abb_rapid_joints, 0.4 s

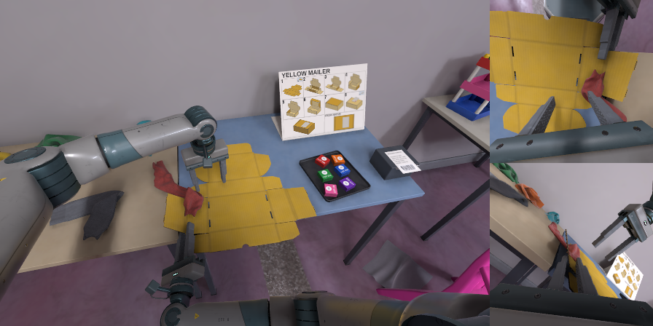R joints 17 -1 -81 78 -71 -85 61, 538 89 805, 99 -12 -5, -7 -79 60, 22. L joints 73 11 -88 78 72 -84 79, 648 -9 884, 4 0 -100, -19 98 -1, 82. Torso joints 789. Base. Camera 133 -17 1514, 67 -15 -73, -21 -98 0
T_ROB_R: MoveAbsJ [17.4,-0.9,-81.2,77.9,-70.8,-84.8,60.6], vmax, fine, tool0;
T_ROB_R: g_MoveTo 21.9;
T_ROB_L: MoveAbsJ [73.1,11.1,-88.2,78.4,71.9,-84.1,78.8], vmax, fine, tool0;
T_ROB_L: g_MoveTo 81.7;
Set_torso [789.0];
Set_base [0.0,0.0,0.0];

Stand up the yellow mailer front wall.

T_ROB_R: MoveAbsJ [17.5,-1.1,-81.3,77.1,-71.1,-84.7,61.2], vmax, fine, tool0;
T_ROB_R: g_MoveTo 21.7;
T_ROB_L: MoveAbsJ [73.8,18.8,-85.9,71.1,71.7,-82.9,83.0], vmax, fine, tool0;
T_ROB_L: g_MoveTo 79.9;
Set_base [0.0,0.1,0.0];
